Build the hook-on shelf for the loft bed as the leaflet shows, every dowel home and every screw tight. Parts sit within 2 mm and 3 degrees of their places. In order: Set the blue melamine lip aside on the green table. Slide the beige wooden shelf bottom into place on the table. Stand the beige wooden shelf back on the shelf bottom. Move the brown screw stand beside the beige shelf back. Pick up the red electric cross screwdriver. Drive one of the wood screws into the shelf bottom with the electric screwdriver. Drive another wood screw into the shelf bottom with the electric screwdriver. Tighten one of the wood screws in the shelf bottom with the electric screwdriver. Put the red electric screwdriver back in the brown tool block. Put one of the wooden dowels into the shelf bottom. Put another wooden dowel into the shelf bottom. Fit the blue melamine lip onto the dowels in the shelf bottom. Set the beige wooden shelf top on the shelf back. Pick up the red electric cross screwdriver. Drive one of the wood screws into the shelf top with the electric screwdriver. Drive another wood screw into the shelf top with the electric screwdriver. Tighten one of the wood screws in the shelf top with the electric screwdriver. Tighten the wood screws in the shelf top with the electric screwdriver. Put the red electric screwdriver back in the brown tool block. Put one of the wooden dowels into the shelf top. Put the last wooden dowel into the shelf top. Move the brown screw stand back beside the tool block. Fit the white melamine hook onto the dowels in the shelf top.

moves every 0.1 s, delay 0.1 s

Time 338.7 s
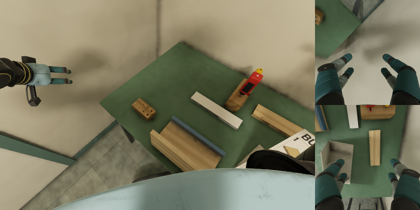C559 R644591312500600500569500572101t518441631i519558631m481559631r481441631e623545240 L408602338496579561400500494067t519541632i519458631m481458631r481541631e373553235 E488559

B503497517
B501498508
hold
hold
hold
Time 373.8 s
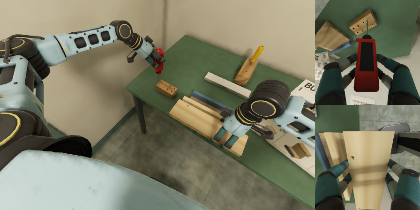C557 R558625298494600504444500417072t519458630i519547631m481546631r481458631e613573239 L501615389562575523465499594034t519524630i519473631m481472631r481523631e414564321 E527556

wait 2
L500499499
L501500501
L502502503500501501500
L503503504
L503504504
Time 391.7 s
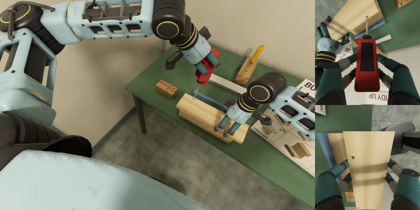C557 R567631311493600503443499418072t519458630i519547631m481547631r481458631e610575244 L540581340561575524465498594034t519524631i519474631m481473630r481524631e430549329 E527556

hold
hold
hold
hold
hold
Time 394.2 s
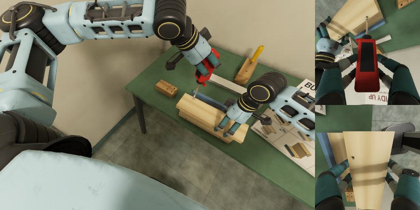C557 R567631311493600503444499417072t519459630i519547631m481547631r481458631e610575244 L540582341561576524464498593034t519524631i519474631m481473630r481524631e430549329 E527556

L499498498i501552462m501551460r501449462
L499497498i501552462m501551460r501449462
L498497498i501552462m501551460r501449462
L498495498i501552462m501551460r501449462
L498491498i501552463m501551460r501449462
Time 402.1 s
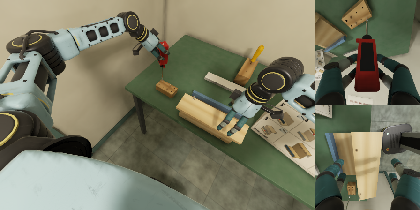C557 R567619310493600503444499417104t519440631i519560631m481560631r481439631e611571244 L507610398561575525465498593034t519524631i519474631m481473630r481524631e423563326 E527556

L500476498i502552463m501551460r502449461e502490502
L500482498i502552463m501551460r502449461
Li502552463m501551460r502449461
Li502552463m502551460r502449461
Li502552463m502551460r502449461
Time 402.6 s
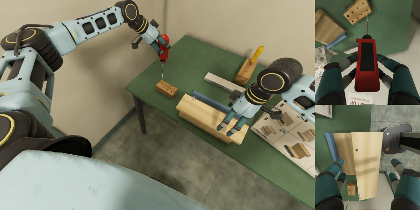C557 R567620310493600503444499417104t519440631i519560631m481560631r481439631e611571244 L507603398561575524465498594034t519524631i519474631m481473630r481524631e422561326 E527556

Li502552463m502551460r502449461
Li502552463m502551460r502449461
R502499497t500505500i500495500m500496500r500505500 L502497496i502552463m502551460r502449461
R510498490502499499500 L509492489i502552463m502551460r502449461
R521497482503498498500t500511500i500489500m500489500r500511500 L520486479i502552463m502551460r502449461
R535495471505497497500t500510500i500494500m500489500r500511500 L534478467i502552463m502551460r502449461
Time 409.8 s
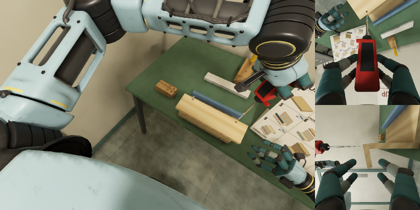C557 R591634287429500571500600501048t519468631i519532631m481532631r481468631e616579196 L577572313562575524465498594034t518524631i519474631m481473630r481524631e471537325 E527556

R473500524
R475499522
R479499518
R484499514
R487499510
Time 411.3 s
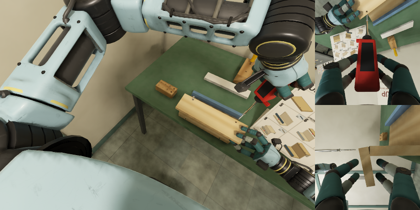C557 R577634300429500570500600501036t519474631i519527631m481526631r481473631e615585202 L578572313562575524465498594034t518524631i519474631m481473630r481524631e471537325 E527556

Rt500505500i500495500m500495500r500505500
Rt500505500i500495500m500495500r500505500
Rt500505500i500495500m500495500r500505500
Rt500505500i500495500m500499500r500505500
Rt500501500i500495500r500505500
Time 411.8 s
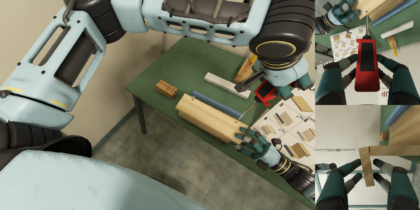C557 R577634300429500570500600501021t519482631i519519631m481520631r481481631e615585202 L578572313562575524465498594034t518524631i519474631m481473630r481524631e471537325 E527556

Rt500499500i500495500r500505500
Ri500495500r500505500
Ri500495500r500505500
Ri500501500r500505500
Ri500501500r500505500
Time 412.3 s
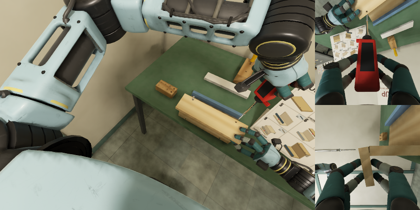C557 R577634300429500570500600501016t519481631i519514632m481521632r481487631e615585202 L578572313562575524465498594034t518524631i519474631m481473630r481524631e471537325 E527556

Rt500515494i500478490m500478491r500520490
Rt500528486i500460473m500459476r500537473
Rt500535477i500451456m500450459r500546455
hold
Ri500453456
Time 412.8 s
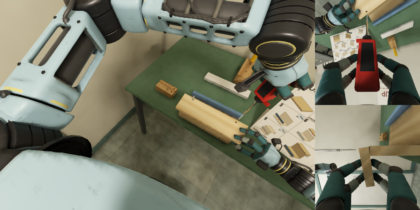C557 R577634300429500570500600501011t518485630i519512631m481518631r481491631e615585202 L578572313562575524465498594034t518524631i519474631m481473630r481524631e471537325 E527556

Rm500452460
Rt500533479
hold
R500498500499500501500
R500498500497500502500
R500497500496500503500
R499497500495500503500
R499496500495500503500
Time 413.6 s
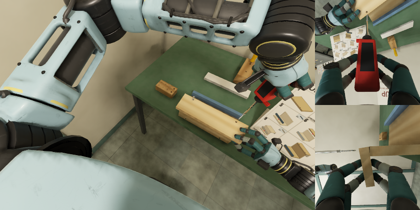C557 R578634300429501570499600498011t518485630i519512631m481518631r481491631e615585202 L578572313562575524465498594034t518524631i519474631m481473630r481524631e471537325 E527556

R499496500495500504500
R500496501495500504500
R500497500495500504500
R499497500496500503500
R499498499497500502500
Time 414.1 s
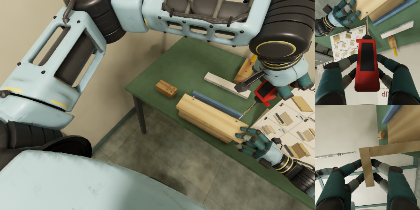C557 R578633300428502570493599490011t518485630i519512631m481518631r481491631e616583202 L578572313562575524465498594034t518524631i519474631m481473630r481524631e471537325 E527556

hold
hold
hold
R498499499
hold
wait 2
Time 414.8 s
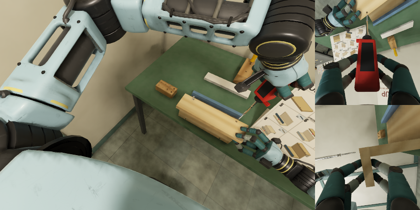C557 R578633300428503570492599488011t518485630i519512631m481518631r481491631e616583202 L578572313562575524465498594034t518524631i519474631m481473630r481524631e471537325 E527556

R497498500
hold
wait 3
L498500499
L498502500
L498504500
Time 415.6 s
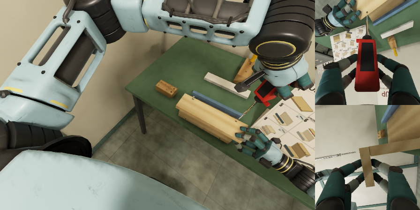C557 R577633300428503570492599488011t518485630i519512631m481518631r481491631e616583201 L578572313562575524465498594034t518524631i519474631m481473630r481524631e471537325 E527556

Rt501532480i500453455 L498506500499500501500
L498507499
L498508499
L498508499
L498508499
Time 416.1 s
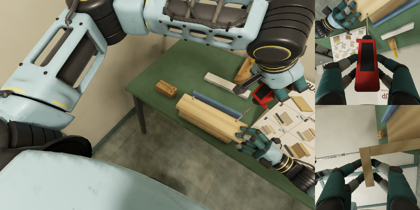C557 R577633300428503570492599488011t519485630i519512631m481518631r481491631e616583201 L578575313561576524465499594034t518524631i519474631m481473630r481524631e471538325 E527556

L498507500
L498507500
L498506500
L498506499
L498505499
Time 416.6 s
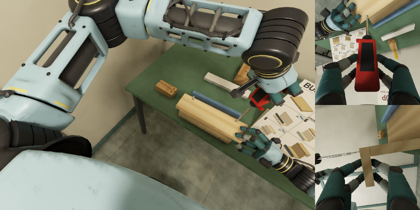C557 R577633300428503570492599488011t519485630i519512631m481518631r481491631e616583201 L578580313561576524465499594034t518524631i519474631m481473630r481524631e471540326 E527556

L498504499
L499504499
L499503499
L499503499
L499502500
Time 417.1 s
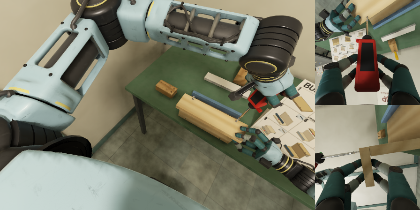C557 R577633300428503570492599488011t519485630i519512631m481518631r481491631e616583201 L578582313561576524465499594034t518525631i519474631m481473630r481524631e472541326 E527556

L499504500
L500505500
hold
L500506500
hold
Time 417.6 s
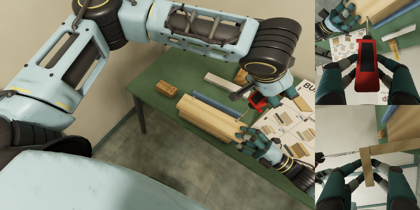C557 R578633301428503570492599488011t519485630i519512631m481518631r481491631e616583202 L578582313561576524465499594034t518524631i519474631m481473630r481524631e472541326 E527556

R499500500500499500500
hold
hold
R499499500
hold
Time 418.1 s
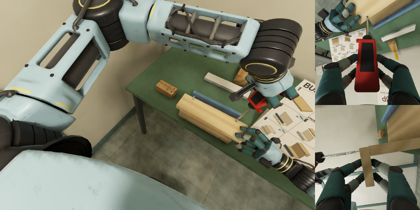C557 R578633301428503569492599488011t519485630i519512631m481518631r481491631e616583202 L579582313561576524465499594034t518524631i519474631m481473630r481524631e473541326 E527556

hold
hold
hold
Rt500531481i500453454m500452459 Lt501464483i499552464m499551460r499449460
hold
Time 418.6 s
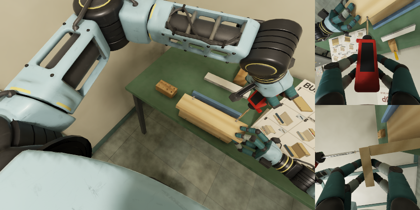C557 R578633301428503569492599488011t519485630i519512631m481518631r481491631e616583202 L579583313561576524465499594034t518524631i519474631m481473630r481524631e473541326 E527556

hold
hold
L499503500
hold
hold
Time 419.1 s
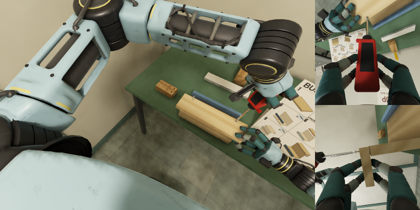C557 R578633301428503569492599488011t519485630i519512631m481518631r481491631e616583202 L579583313561576524465498594034t518524631i519474631m481473630r481524631e473542326 E527556

hold
hold
hold
hold
hold
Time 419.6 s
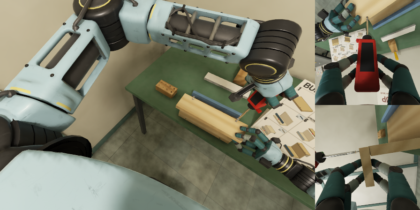C557 R578633301428503569492599488011t519485630i519512631m481518631r481491631e616583202 L579583313561576524465499594034t518524631i519474631m481473630r481524631e473542326 E527556

hold
hold
hold
hold
hold
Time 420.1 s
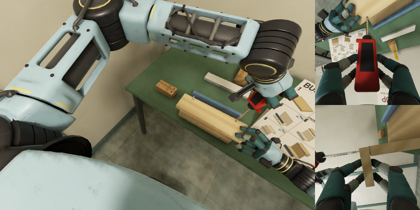C557 R578633301428503569492599488011t519485630i519512631m481518631r481491631e616583202 L579583313561576524465499594034t518524631i519474631m481473630r481524631e473542326 E527556

hold
hold
hold
hold
hold
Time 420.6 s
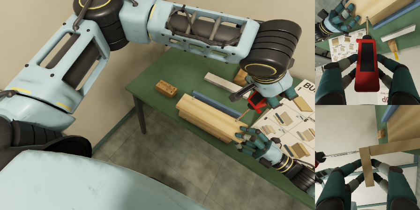C557 R578633301428503569492599488011t519485630i519512631m481518631r481491631e616583202 L579583313561576524465499594034t518524631i519474631m481473630r481524631e473542326 E527556

hold
hold
hold
hold
hold
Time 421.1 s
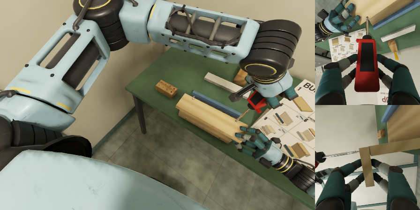C557 R578633301428503569492599488011t519485630i519512631m481518631r481491631e616583202 L579583313561576524465499594034t518524631i519474631m481473630r481524631e473542326 E527556

hold
hold
hold
hold
hold
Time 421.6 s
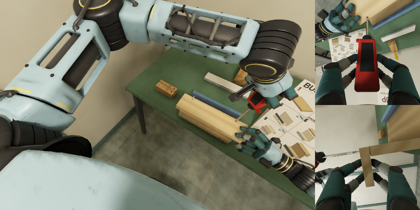C557 R578633301428503569492599488011t519485630i519512631m481518631r481491631e616583202 L579583313561576524465499594034t518524631i519474631m481473630r481524631e473542326 E527556

hold
hold
hold
Rt500531482i500453453
hold
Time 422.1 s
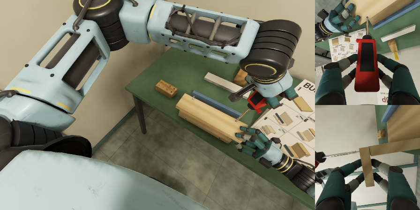C557 R578633301428503569492599488011t519485630i519512631m481518631r481491631e616583202 L579583313561576524465499594034t518524631i519474631m481473630r481524631e473542326 E527556

hold
hold
hold
hold
hold
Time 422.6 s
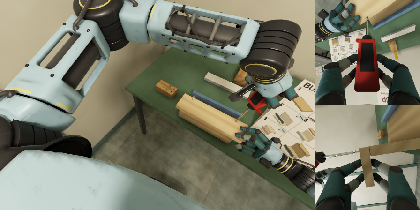C557 R578633301428503569492599488011t519485630i519512631m481518631r481491631e616583202 L579583313561576524465499594034t519524631i519474631m481473630r481524631e473542326 E527556

hold
hold
hold
hold
hold
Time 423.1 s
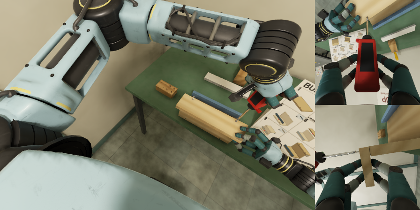C557 R578633301428503569492599488011t519485630i519512631m481518631r481491631e616583202 L579583313561576524465499594034t519524631i519474631m481473630r481524631e473542326 E527556

hold
hold
hold
hold
hold
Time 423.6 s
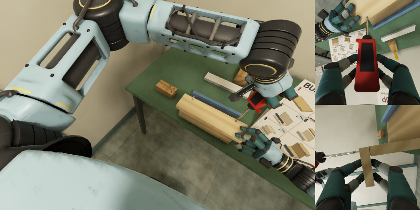C557 R578633301428503569492599488011t519485630i519512631m481518631r481491631e616583202 L579583313561576524465499594034t519524631i519474631m481473630r481524631e473542326 E527556

hold
hold
hold
hold
hold
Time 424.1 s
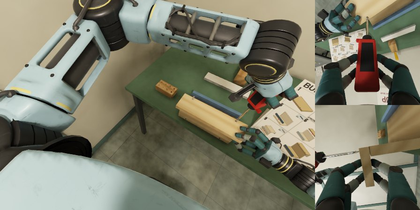C557 R578633301428503569492599488011t519485630i519512631m481518631r481491631e616583202 L579583313561576524465499594034t519524631i519474631m481473630r481524631e473542326 E527556

hold
hold
hold
hold
hold
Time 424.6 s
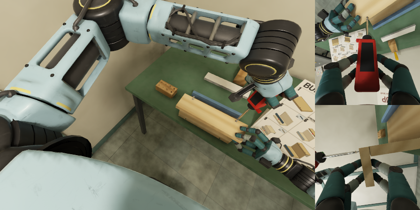C557 R578633301428503569492599488011t519485630i519512631m481518631r481491631e616583202 L579583313561576524465499594034t519524631i519474631m481473630r481524631e473542326 E527556

hold
hold
Rt500530483r500545455
hold
hold
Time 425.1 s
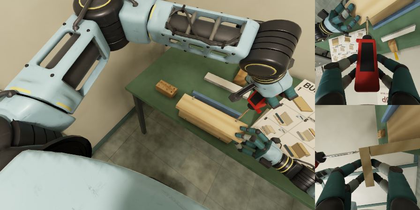C557 R578633301428503569492599488011t518485630i519512631m481518631r481491631e616583202 L579583313561576524465499594034t519524631i519474631m481473630r481524631e473542326 E527556

hold
hold
hold
hold
hold
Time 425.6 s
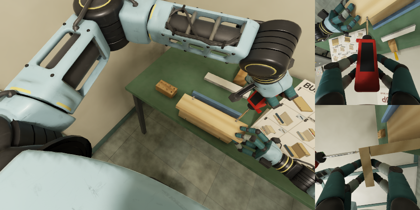C557 R578633301428503569492599488011t518485630i519512631m481518631r481491631e616583202 L579583313561576524465499594034t519524631i519474631m481473630r481524631e473542326 E527556

hold
hold
hold
L499503500
L499504500
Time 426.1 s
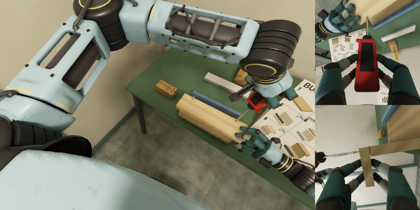C557 R578633301428503569492599488011t518485630i519512631m481518631r481491631e616583202 L579583313561576524465499594034t519524631i519474631m481473630r481524631e473542326 E527556

L499505500
L499506500
hold
hold
L500506500
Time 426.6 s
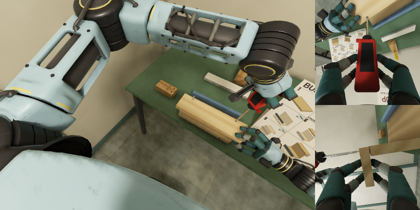C557 R578633301428503569492599488011t518485630i519512631m481518631r481491631e616583202 L579583314561576524465499594034t519524631i519474631m481473630r481524631e473542326 E527556

hold
hold
hold
L499506500
hold
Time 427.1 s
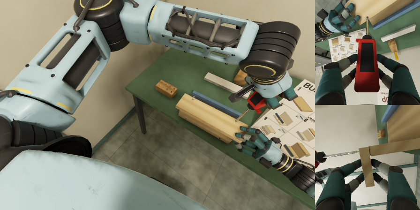C557 R578633301428503569492599488011t518485630i519512631m481518631r481491631e616583202 L579583314561576524464499593034t519524631i519474631m481473630r481524631e473542326 E527556

hold
L499506500
hold
L499506500
hold
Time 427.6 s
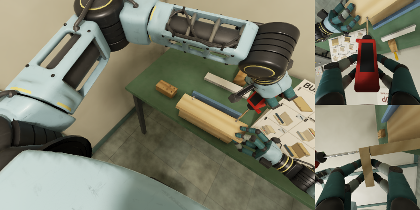C557 R578633301428503569492599488011t518485630i519512631m481518631r481491631e616583202 L579584314561576524464499593034t519524631i519474631m481473630r481524631e473542326 E527556

L499506500
hold
hold
Rt500530484i500453452m500452458
L499506499
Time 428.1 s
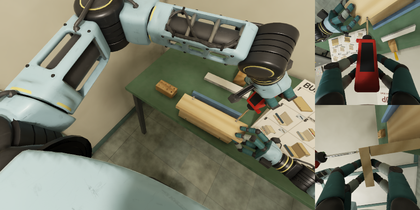C557 R578633301428503569492599488011t518485630i519512631m481518631r481491631e616583202 L579584314561576524464499593034t519524631i519474631m481474630r481524631e473542326 E527556

hold
hold
L499506500
hold
L500507500
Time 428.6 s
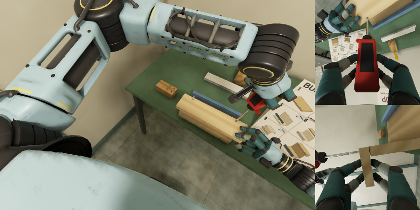C557 R578633301428503569492599488011t518485630i519512631m481517630r481491631e616583202 L579584313561576524464498593034t519524631i519474631m481473630r481524631e473542326 E527556

hold
hold
hold
hold
hold
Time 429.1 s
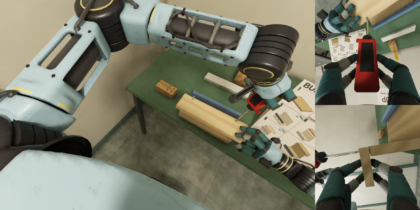C557 R578633301428503569492599488011t518485630i519512631m481517630r481491631e616583202 L579584313561576524464498593034t519524631i519474631m481473630r481524631e473542326 E527556

hold
hold
hold
hold
L499506500
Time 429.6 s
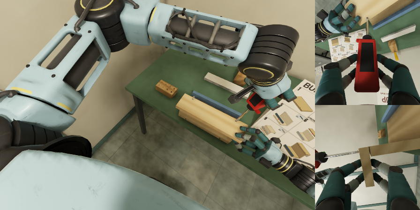C557 R578633301428503569492599488011t518485630i519512631m481517630r481491631e616583202 L579584313561576524464498593034t519524631i519474631m481473630r481524631e473542326 E527556

hold
hold
L500507500
hold
hold
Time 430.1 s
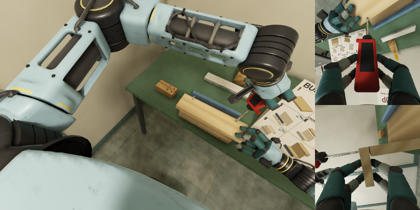C557 R578633301428503569492599488011t518485630i519512631m481517630r481491631e616583202 L579584313561576524464499593034t519524631i519474631m481473630r481524631e473542326 E527556

L499506500
hold
hold
hold
hold
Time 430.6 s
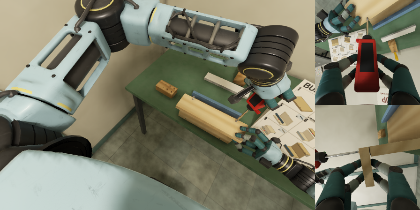C557 R578633301428503569492599488011t518485630i519512631m481517630r481491631e616583202 L579584313561576524464498593034t519524631i519474631m481473630r481524631e473542326 E527556

L499506500
L500507500
hold
hold
hold
